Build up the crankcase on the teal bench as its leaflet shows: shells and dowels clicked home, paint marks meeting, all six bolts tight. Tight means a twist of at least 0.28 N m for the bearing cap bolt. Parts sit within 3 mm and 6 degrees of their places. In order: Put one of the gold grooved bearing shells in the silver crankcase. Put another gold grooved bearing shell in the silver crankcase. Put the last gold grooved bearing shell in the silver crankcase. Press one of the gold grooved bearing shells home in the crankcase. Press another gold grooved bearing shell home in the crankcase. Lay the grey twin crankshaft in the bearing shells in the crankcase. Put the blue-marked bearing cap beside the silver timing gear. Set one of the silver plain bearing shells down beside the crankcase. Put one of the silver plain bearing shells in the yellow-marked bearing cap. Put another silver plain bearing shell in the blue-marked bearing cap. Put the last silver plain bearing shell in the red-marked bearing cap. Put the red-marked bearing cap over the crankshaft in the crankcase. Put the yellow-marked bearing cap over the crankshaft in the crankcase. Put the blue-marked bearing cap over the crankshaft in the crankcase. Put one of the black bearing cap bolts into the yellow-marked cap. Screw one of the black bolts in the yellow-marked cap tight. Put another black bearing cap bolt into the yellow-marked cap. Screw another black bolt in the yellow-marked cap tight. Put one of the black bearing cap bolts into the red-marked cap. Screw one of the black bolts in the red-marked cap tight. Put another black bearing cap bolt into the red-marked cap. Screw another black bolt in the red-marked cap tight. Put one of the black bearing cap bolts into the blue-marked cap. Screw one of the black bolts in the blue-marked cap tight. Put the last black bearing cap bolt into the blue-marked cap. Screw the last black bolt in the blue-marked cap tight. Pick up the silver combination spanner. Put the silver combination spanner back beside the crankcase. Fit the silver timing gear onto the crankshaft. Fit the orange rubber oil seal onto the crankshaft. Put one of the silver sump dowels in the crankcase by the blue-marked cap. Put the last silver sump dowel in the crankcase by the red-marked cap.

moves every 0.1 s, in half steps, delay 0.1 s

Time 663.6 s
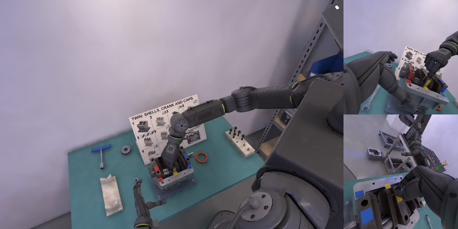C546 R489688354501600500454500411001t513529604i513549605m506537555r492534549l482534544e567631396 L468687324550535579578520441081t512525595i518396595m503396596r490396593l476399575e473619234

R502498500500514502500
R504498500500516500500
R502498500500516500500
R502500500500516500500r500501499
R502498500500516500500
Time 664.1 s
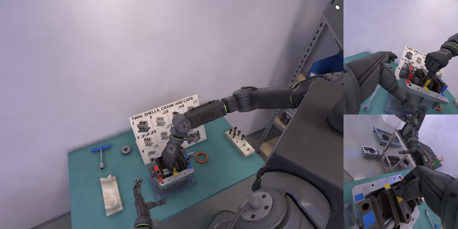C546 R489688354500600500446500416001t512529604i513549605m506537553r491535548l482535543e569632397 L468687324550535579578520441081t512525595i518396595m503396596r490396593l476399575e473618234

R502498500500516500500
R502498500500516500500
R502498500500516500500
R502498500500516502500
R502498500500514502500
